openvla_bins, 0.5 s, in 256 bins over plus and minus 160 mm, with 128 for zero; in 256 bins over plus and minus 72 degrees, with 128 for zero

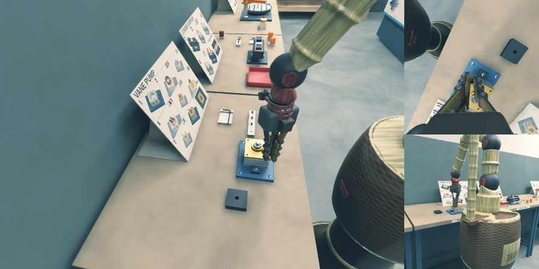R 207 61 711, 4 74 67, -94 26 -23, 7. Camera 613, -4 -74 -67

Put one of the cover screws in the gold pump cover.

124 127 128 131 186 181 0
